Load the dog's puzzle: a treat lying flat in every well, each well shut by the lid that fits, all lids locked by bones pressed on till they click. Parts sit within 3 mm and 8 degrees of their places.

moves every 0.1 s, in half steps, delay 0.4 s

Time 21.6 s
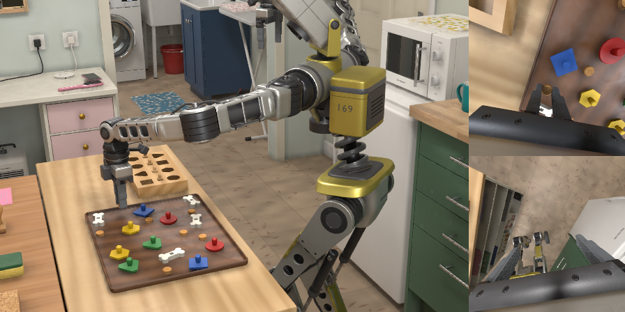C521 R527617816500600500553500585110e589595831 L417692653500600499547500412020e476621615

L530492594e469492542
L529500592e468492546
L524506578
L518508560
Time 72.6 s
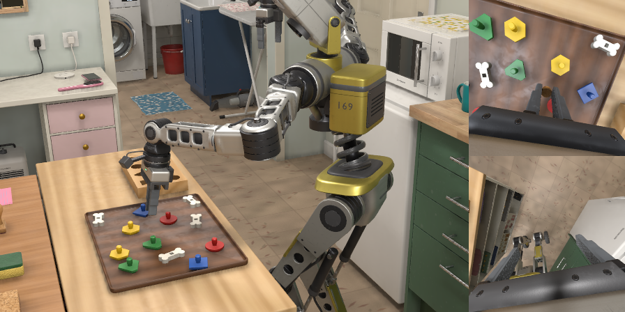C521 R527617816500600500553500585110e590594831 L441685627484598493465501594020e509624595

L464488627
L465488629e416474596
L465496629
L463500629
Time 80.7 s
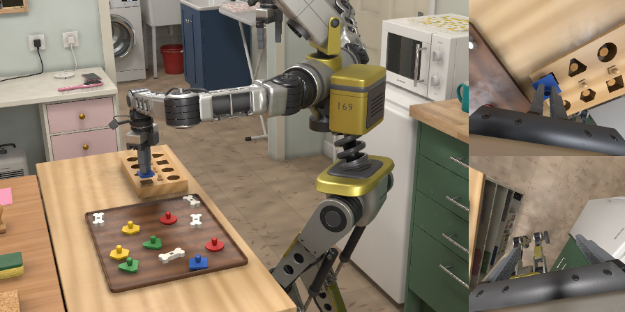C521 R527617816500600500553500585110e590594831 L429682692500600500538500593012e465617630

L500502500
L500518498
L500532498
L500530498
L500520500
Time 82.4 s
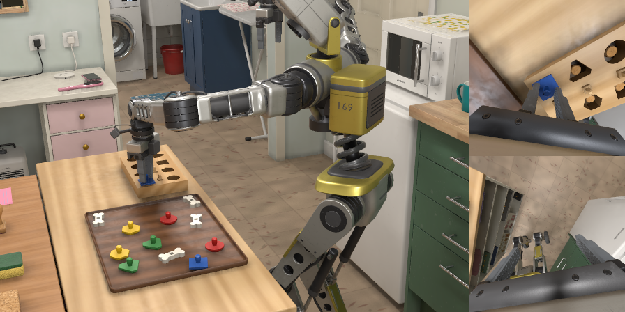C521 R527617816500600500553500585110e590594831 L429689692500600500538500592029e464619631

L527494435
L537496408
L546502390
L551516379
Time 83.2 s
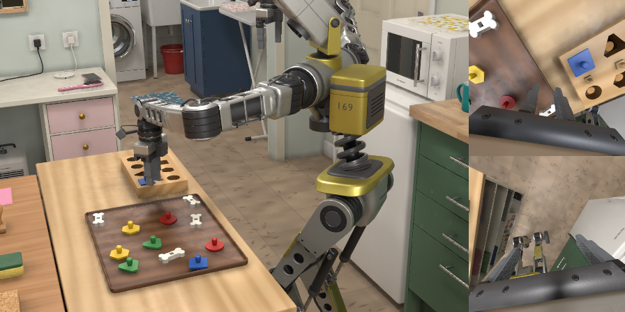C521 R527617816500600500553500585110e590594831 L439684669500600500538500592029e478619614

L520512453e546508481
L507506479
hold
L500500502500500500500
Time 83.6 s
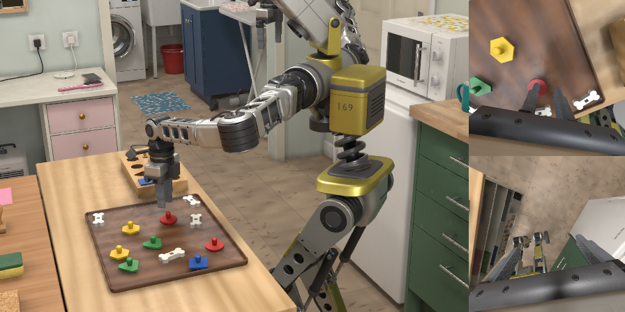C521 R527617816500600500553500585110e590594831 L449690646500600500539500592029e499622599

hold
L500506500
L500520500
L500526500
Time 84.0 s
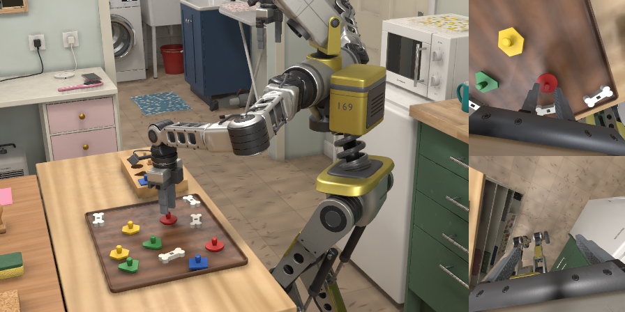C521 R527617816500600500553500585110e590594831 L450691642500600500539500592029e505623596

L500520500
L500512500
hold
hold
hold
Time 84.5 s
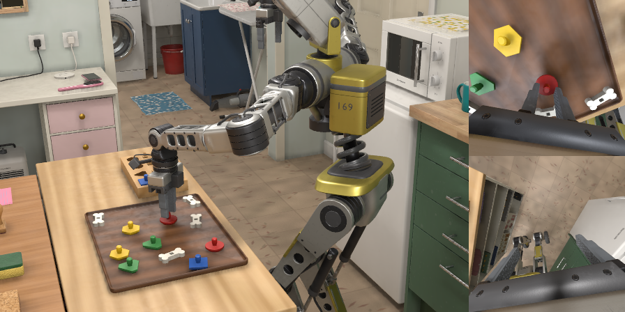C521 R527617816500600500553500585110e590594831 L450694642500600500539500592029e504623597

L500500500500502500471
hold
hold
hold
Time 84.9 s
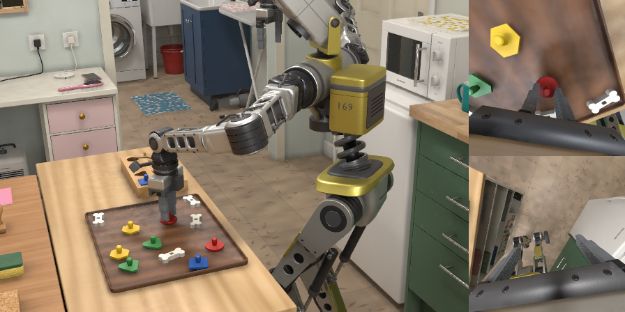C521 R527617816500600500553500585110e590594831 L450696642500600500539500592029e504622597

L500484500
L500454500
L500446510
L500460533
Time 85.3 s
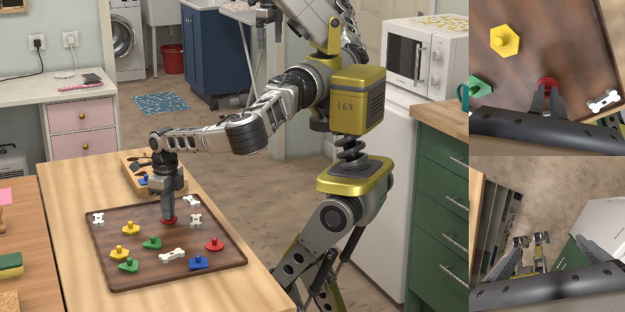C521 R527617816500600500553500585110e590594831 L450696642500600500539500592012e504622597

L498474559
L496480581
L496482600
L497482609
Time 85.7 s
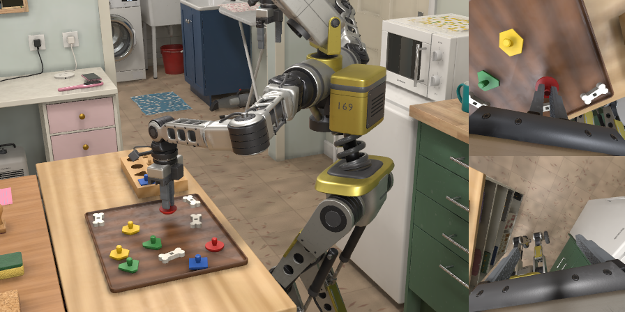C521 R527617816500600500553500585110e590594831 L450687643500600500539500592012e505622596

L496482613
L496480614
L496486613e423482576
L497498604e431484579
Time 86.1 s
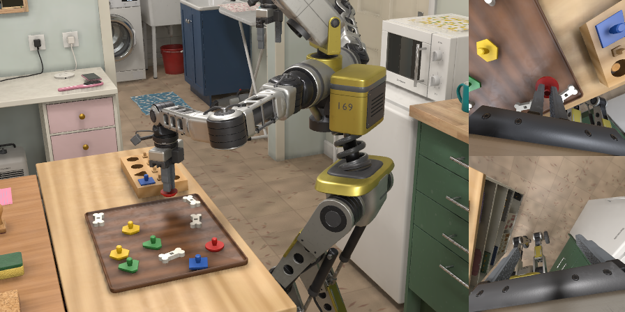C521 R527617816500600500553500585110e590594831 L450683659500600500539501592012e493621602

L498506588502500500500e448486569
L499508568
L497502545
hold
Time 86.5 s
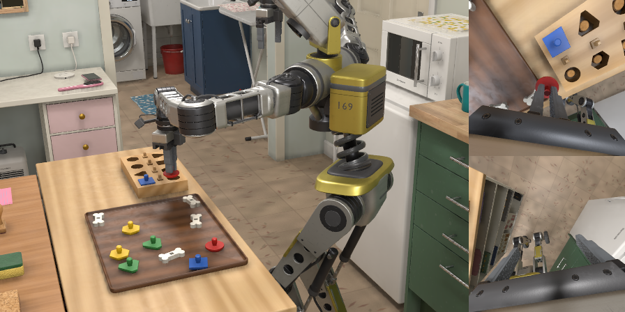C521 R527617816500600500553500585110e590594831 L449679687500600499539501592012e474618617

L500500502
hold
hold
L500522500
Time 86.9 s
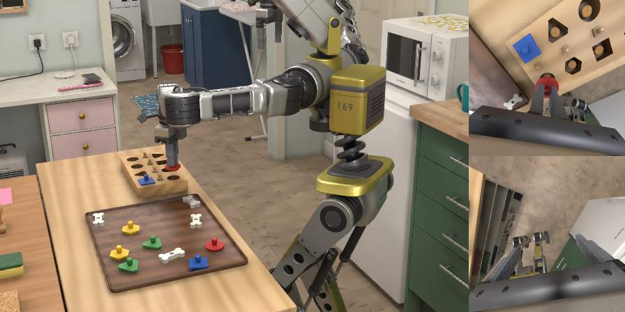C521 R527617816500600500553500585110e590594831 L449681700500600500539500592012e465616630

L500540500
L500538500
L500526500
L500516500
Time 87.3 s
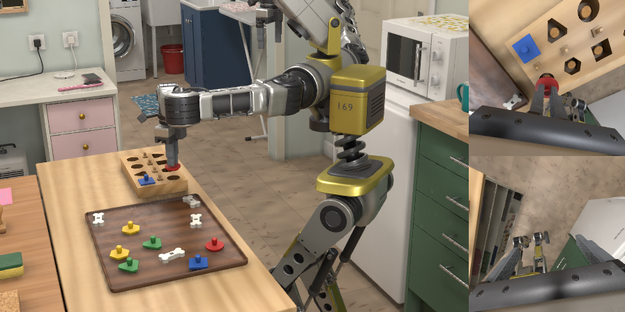C521 R527617816500600500553500585110e590594831 L449681700500600500539500592012e465616630

L500512500
hold
hold
L500502500500500498517
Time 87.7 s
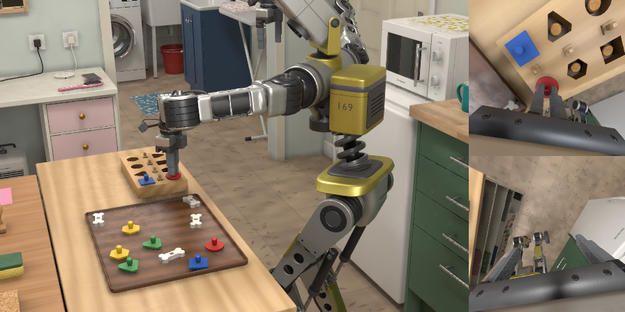C521 R527617816500600500553500585110e590594831 L449688700500600500539500592012e465619631

hold
hold
hold
L500496500
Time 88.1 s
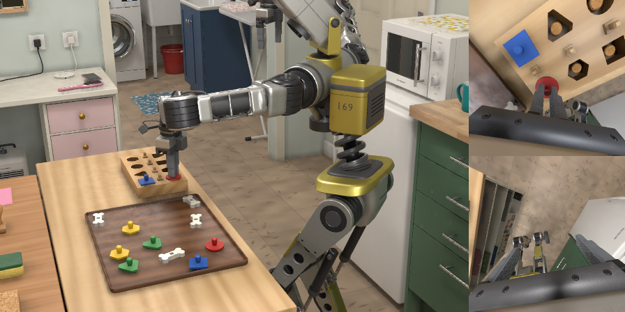C521 R527617816500600500553500585110e590594831 L449689700500600500539500592014e465619631

L500478500
L499462496
L493470478
L486488455
L479494429
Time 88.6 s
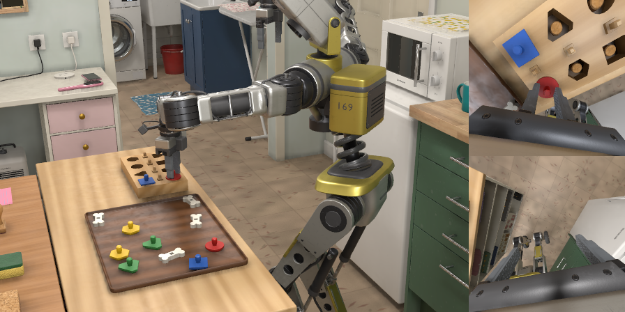C521 R527617816500600500553500585110e590594831 L449689700501600500539500592029e465619631

L471494408
L467500395
L466508388
L465512384
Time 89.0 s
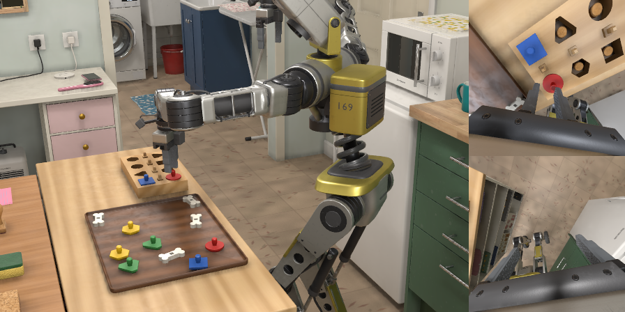C521 R527617816500600500553500585110e590594831 L447684695500600500539500592029e467618626

L465512384
L465514386
L465518386
L467520393
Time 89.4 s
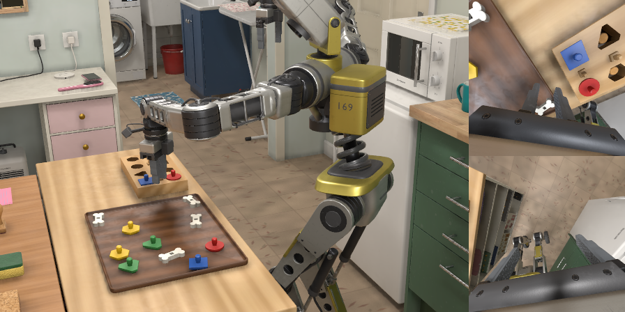C521 R527617816500600500553500585110e590594831 L440684673501600500539499592029e479620612

L471520402
L477516420
L482512442
L491506471
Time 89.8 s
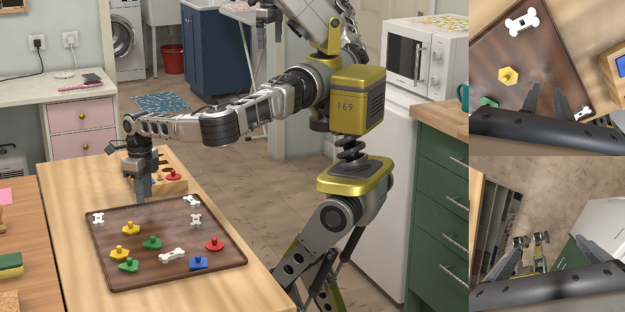C521 R527617816500600500553500585110e590594831 L433687647501600501539499592029e489621604

L498502491
hold
hold
L498514501500500502500
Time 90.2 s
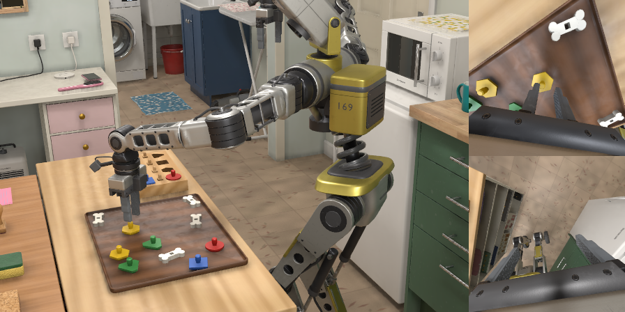C521 R527617816500600500553500585110e590594831 L427690630501600501539499592029e492621602

L498526501
L500526500
L500516500
L500508500
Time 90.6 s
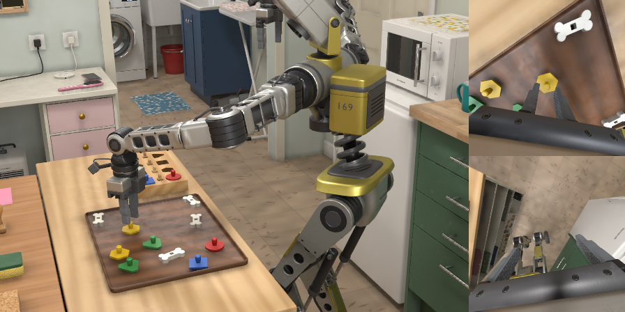C521 R527617816500600500553500585110e590594831 L427691628501600500539500592029e492621602

hold
hold
hold
L500500500500500500471
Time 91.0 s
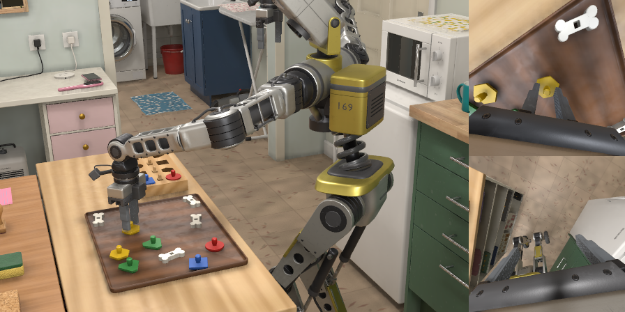C521 R527617816500600500553500585110e590594831 L427695629500600500539500592029e491621603

hold
hold
hold
L500484500
L500454500
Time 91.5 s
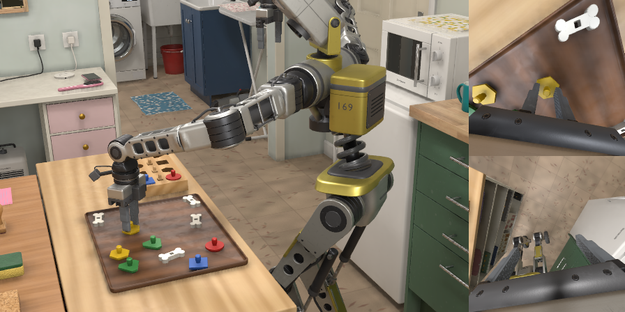C521 R527617816500600500553500585110e590594831 L427696629500600500539500592018e491621603

L503446513
L508462535500496500500
L512478561500494500500
L513484586500492500500
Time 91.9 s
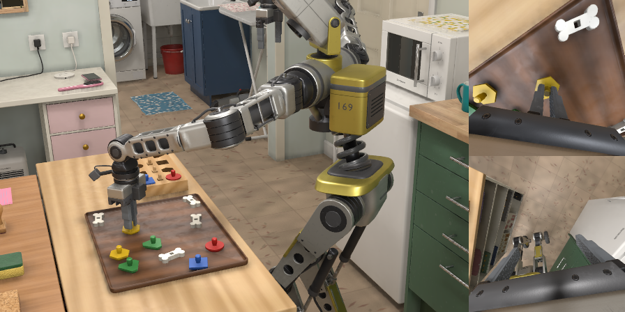C521 R527617816500600500553500585110e590594831 L427695629500600500539500592012e492621603

L517484603500492498500
L521482614500490498500
L522482619500490500500
L521478621500490500500
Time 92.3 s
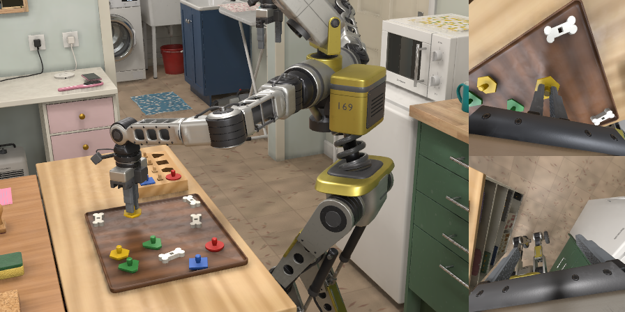C521 R527617816500600500553500585110e590594831 L428686636499600500537500593012e492620602

L522478619500488498500e442494551
L521484621502488500500e439492561
Re500502500 L522494619502490500500e441492570
L522502619500490500500
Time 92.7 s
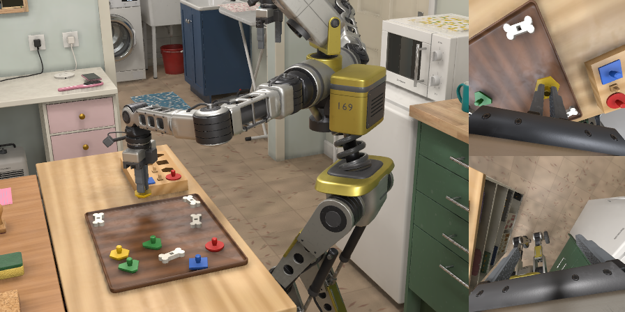C521 R527617816500600500553500585110e590594831 L432682660499600500531500595012e483620609

L518506616500488500500
L520510610500490500500
L518508593502492500500
L513506571502494500500
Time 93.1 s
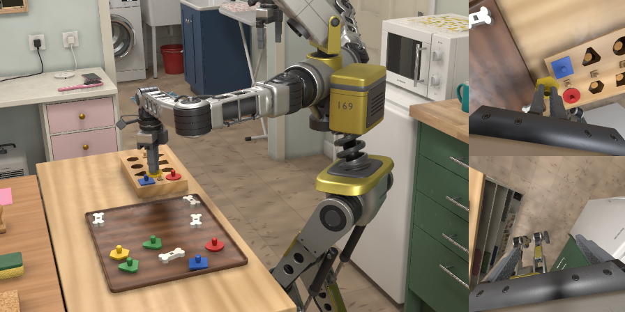C521 R527617816500600500553500585110e590594831 L437679686500600500523500597012e470619622

L507504545
L503502519500498500500
hold
hold
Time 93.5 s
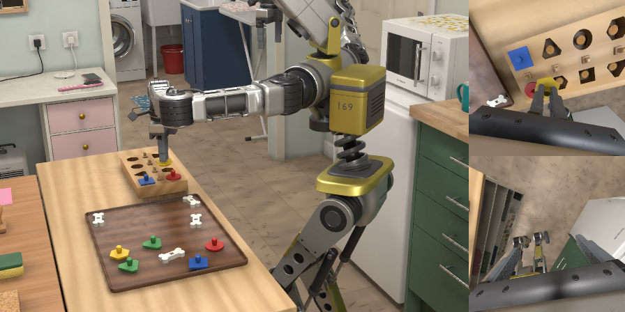C521 R527617816500600500553500585110e590594831 L442680710500600499515501599012e460620640

hold
hold
L498522500
L498540500
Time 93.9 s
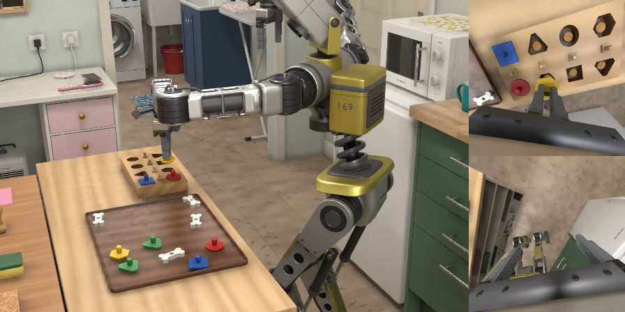C521 R527617816500600500553500585110e590594831 L443681716500600500513500599012e458620646

L500538500
L500526500502500500500e500502500
L500516500
L500510500
L500506500
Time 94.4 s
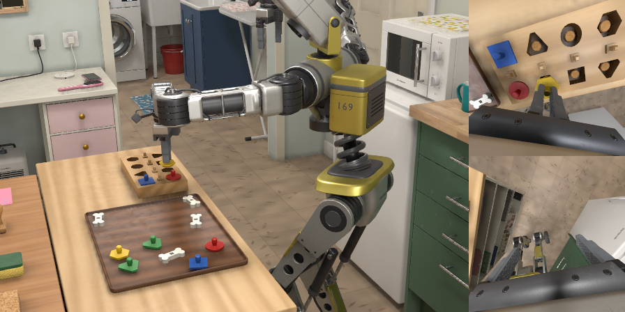C521 R527617816500600500553500585110e590594831 L442685716500600499513501599012e458622646

hold
hold
L500502500500500500517
hold
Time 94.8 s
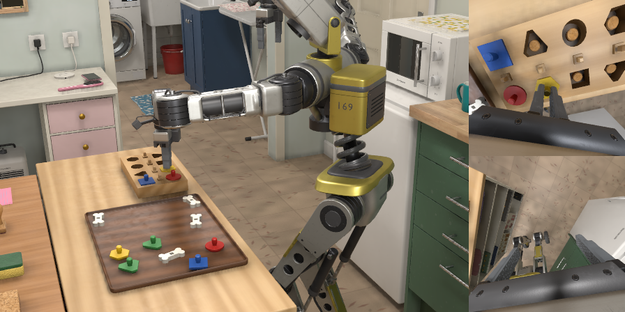C521 R527617816500600500553500585110e590594831 L442689716500600500513500599012e458623646

hold
hold
L500488500
L500468498
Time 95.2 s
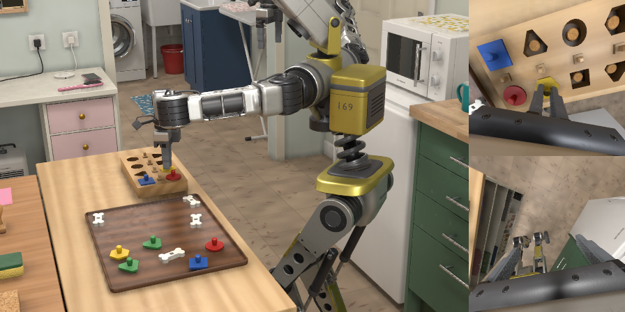C521 R527617816500600500553500585110e590594831 L442689716500600500513500599028e458623646

L500464485
L501480463
L500494434
L500494409
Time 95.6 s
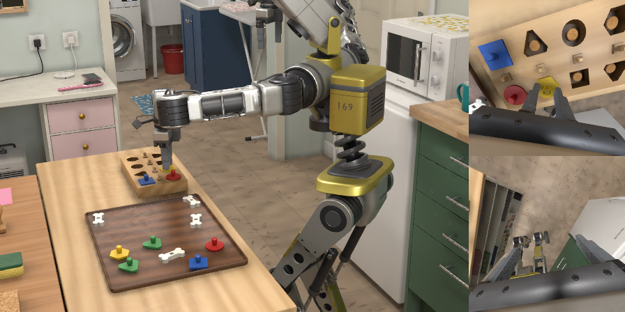C521 R527617816500600500553500585110e590594831 L442688716500600500513500599029e458622646

L501492389
L502492377
L503498373
L504508371
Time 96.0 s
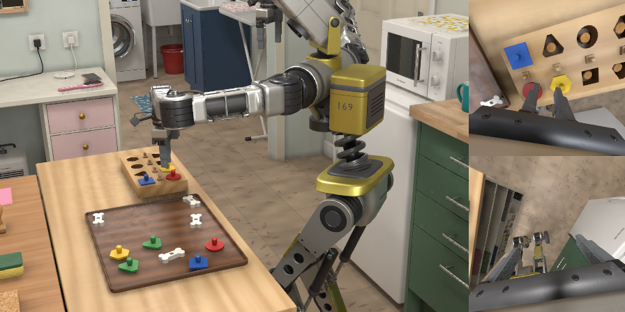C521 R527617816500600500553500585110e590594831 L442684705500600500513500599029e461621638

L504514371
L503512373
L501510372
L502512370e578500454
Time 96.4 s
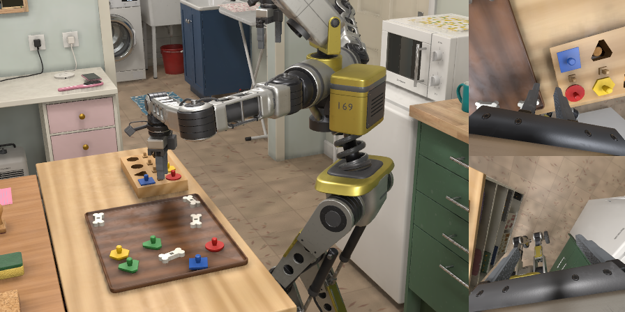C521 R527617816500600500553500585110e590594831 L443683682499600501513499599029e475620617

L502514370e575504463
L501514372e567504471
L502516377e555500479
L503516383e545496485
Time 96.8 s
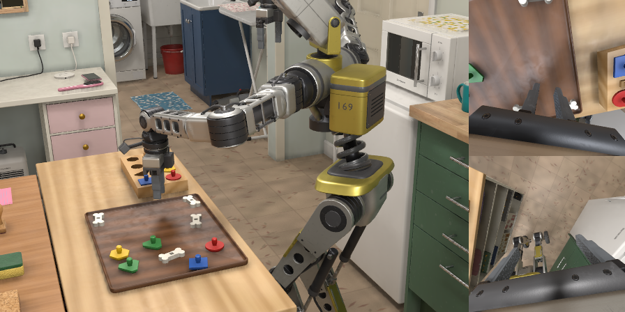C521 R527617816500600500553500585110e590594831 L443685650500600501513499599029e493620602

L503514400e532498489
L501512422e518500494
L500508451e507500498
L501502480e502500499
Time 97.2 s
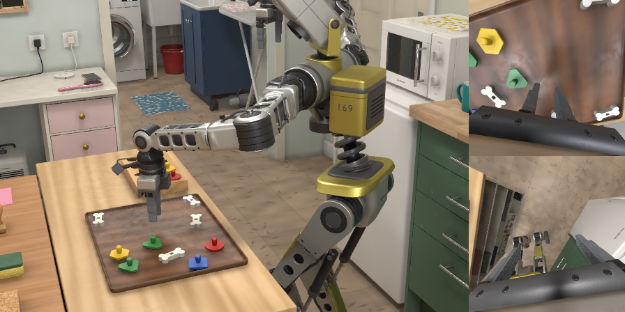C521 R527617816500600500553500585110e589594831 L444689623500600501513499599029e508620595

L501500496e498500500
Le500500500
hold
L500508500
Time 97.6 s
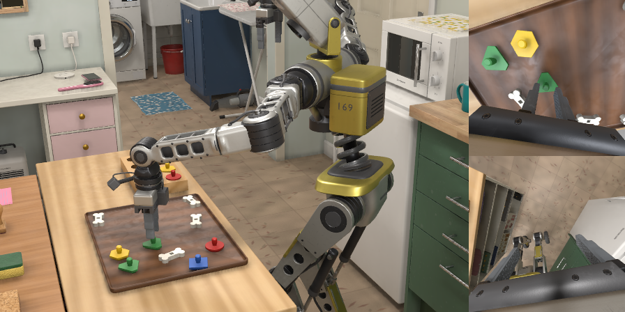C521 R527617816500600500553500585110e590594831 L444691608500600501513499599029e513620594

L500520500
L500524502
L500520502
L500512500
hold
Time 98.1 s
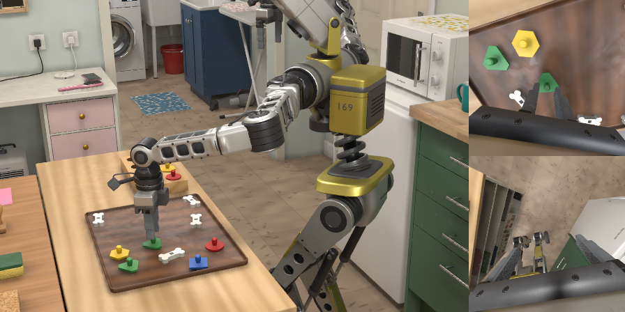C521 R527617816500600500553500585110e590594831 L444691608500600500513500599029e513620594

hold
hold
L500500500498500500471
hold
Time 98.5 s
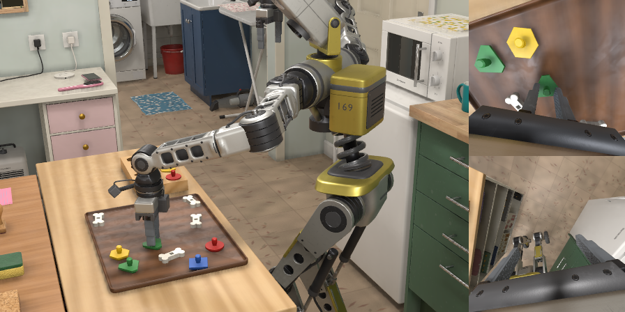C521 R527617816500600500553500585110e590594831 L444696608500600500513500599029e512620594

L500500500500500500500
hold
L500484500
L500456500
L499448514e507502498
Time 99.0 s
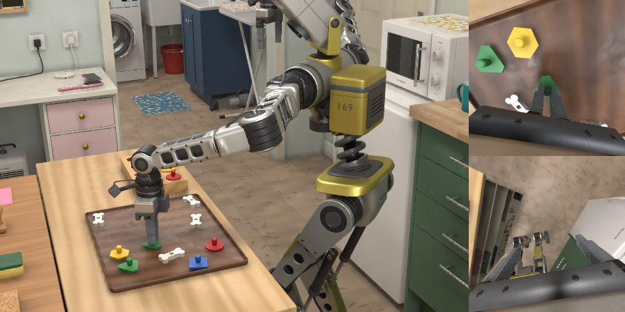C521 R527617816500600500553500585110e590594831 L444696608500600500513500599012e512620594

L493464535e491504502
L487478561500498498500e476502506
L481484586500496500500e458502512
L478486606500496500500e446502517
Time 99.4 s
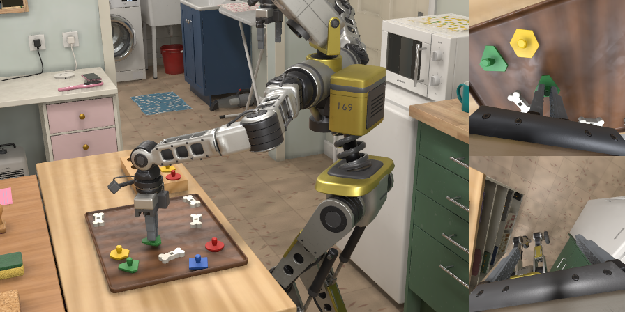C521 R527617816500600500553500585110e590594831 L444691608500600500513500599012e513619594

L475486615500494500500e434502525
L474486619
L476486620502496500500
L476488620502494500500
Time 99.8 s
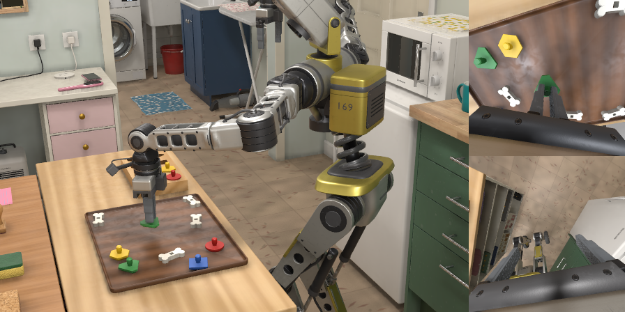C521 R527617816500600500553500585110e590594831 L442685618500600500512500599012e508620595

L476492620500494500500
L474490619500496498500
L474486619500496500500
L474488619500496500500
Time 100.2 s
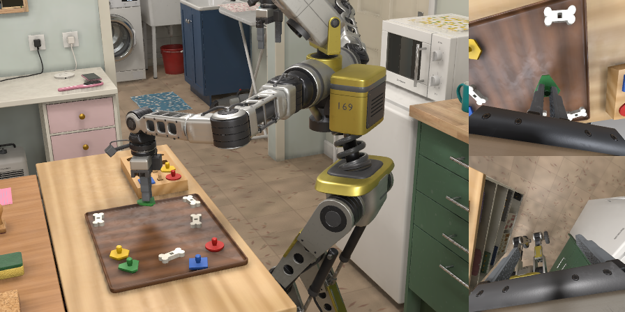C521 R527617816500600500553500585110e590594831 L436682646500600500508500600012e493620602

L474498621502496500500e433496586
L477508618502494500500e441496588
L477510610
L481508592500496502500
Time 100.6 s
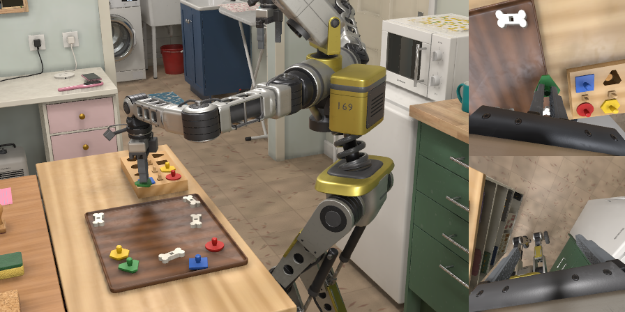C521 R527617816500600500553500585110e590594831 L431680672501600499504501600012e475620616

L486504573
L491502545
L496502517
hold
